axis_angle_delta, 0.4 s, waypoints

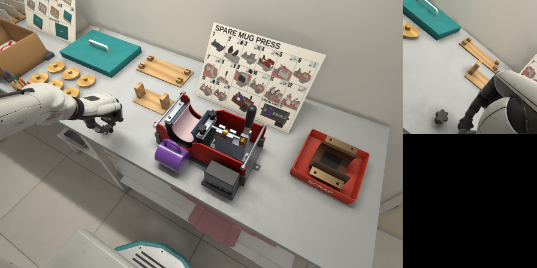R 488 329 71, 0 0 -100, 100 8 0, 10, tips 21 45 176, 22 89 178, 10 64 89, -14 60 80, -31 59 73. Base. Camera 223 -234 730, 50 31 -81, 51 -86 -2

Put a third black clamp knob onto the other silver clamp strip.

position: 2.6 -4.5 10.6; rotation: -0.02 0.01 -1.00 3.7; gripper: 0.0; thumb: 0.2 1.7 -0.6; index: 0.3 -1.8 -0.6; middle: 0.0 0.0 0.0; ring: 0.0 0.0 0.0; little: 0.1 0.0 0.0
base: 0.0 0.0 0.0
